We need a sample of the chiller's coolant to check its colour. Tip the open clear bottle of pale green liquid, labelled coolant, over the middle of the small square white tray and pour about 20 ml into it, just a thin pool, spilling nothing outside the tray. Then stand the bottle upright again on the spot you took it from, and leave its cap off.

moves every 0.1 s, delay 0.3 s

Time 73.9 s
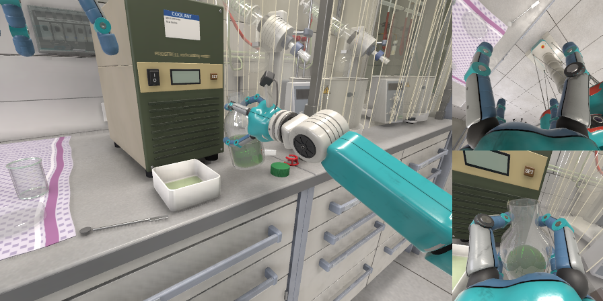C520 R513526381445498584569556546082t500463622i525500623m500559623r434500620e585551284 L460495299500600500584500554126t500573623i573500623m500427623r427500623e413450245

R501499501496500506500
R501498500497500505500
R501499500498500504500
R500499500498500504500
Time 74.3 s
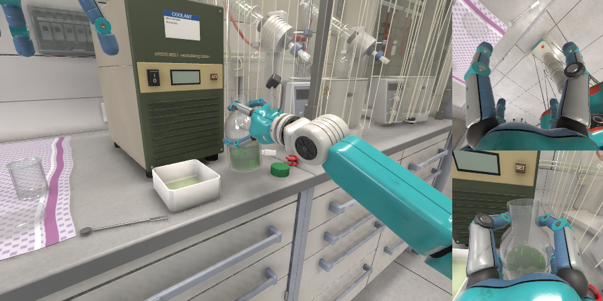C520 R514527382445499584563565542082t500463622i525500623m500559623r434500620e584552283 L460495299500600500584500554126t500573623i573500623m500427623r427500623e413450245

R500499499498500503500
R500498498498500503500
R500498498
R500498499499500501500
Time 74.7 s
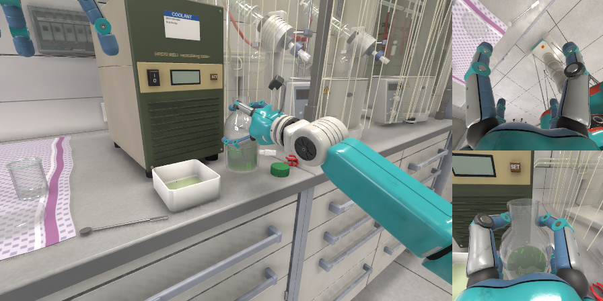C520 R514528383445498584559570540082t500463622i525500623m500559623r434500620e583552282 L460495299500600500584500554126t500573623i573500623m500427623r427500623e413450245

hold
hold
hold
hold
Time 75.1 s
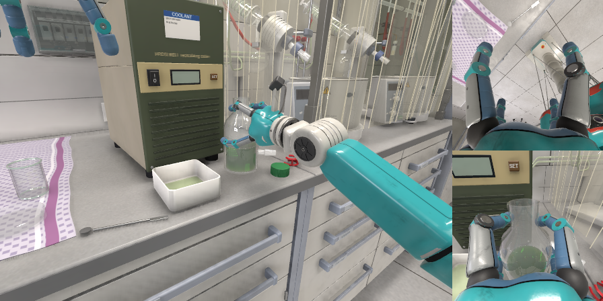C520 R514529383445499584558572538082t500463622i525500623m500559623r434500620e582552282 L460495299500600500584500554126t500573623i573500623m500427623r427500623e413450245

hold
R501498499
R501499499
R500500499500500501500
